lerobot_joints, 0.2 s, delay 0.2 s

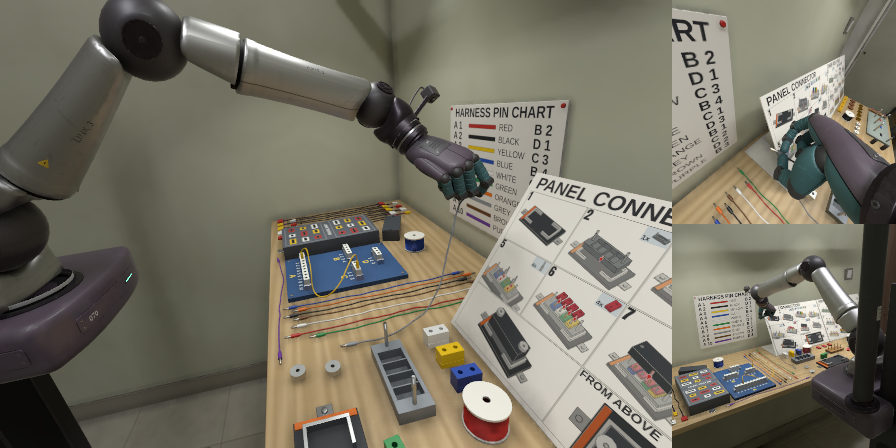R joints 0 52 16 59 -64 55 117, 789 -11 225, 40 6 -92, 32 -94 8, 0, tips 19 38 106, 21 54 108, 6 45 63, -11 43 55, -22 42 50. Torso joints 663. Base. Camera 482 -495 405, 13 93 -35, 98 -18 -12
{"j1.pos": 0.2, "j2.pos": 51.6, "j3.pos": 15.7, "j4.pos": 59.2, "j5.pos": -63.7, "j6.pos": 54.7, "j7.pos": 116.8, "grip.pos": 0, "thumb_x.pos": 18.8, "thumb_y.pos": 37.5, "thumb_z.pos": 106.3, "index_x.pos": 21.0, "index_y.pos": 53.6, "index_z.pos": 108.1, "middle_x.pos": 6.5, "middle_y.pos": 44.9, "middle_z.pos": 62.8, "ring_x.pos": -10.6, "ring_y.pos": 43.1, "ring_z.pos": 55.4, "little_x.pos": -22.0, "little_y.pos": 42.2, "little_z.pos": 50.3, "t1.pos": 662.8, "forward.pos": 0.0, "left.pos": 0.0, "turn_left.pos": 0.0}

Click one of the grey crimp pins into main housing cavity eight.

{"j1.pos": -6.5, "j2.pos": 46.4, "j3.pos": 10.6, "j4.pos": 74.2, "j5.pos": -76.1, "j6.pos": 49.5, "j7.pos": 118.4, "grip.pos": 0, "thumb_x.pos": 20.3, "thumb_y.pos": 45.5, "thumb_z.pos": 102.2, "index_x.pos": 20.8, "index_y.pos": 45.2, "index_z.pos": 102.5, "middle_x.pos": 6.5, "middle_y.pos": 44.9, "middle_z.pos": 62.9, "ring_x.pos": -10.8, "ring_y.pos": 43.2, "ring_z.pos": 55.2, "little_x.pos": -22.0, "little_y.pos": 41.9, "little_z.pos": 50.5, "t1.pos": 662.7, "forward.pos": 0.0, "left.pos": 0.0, "turn_left.pos": 0.0}
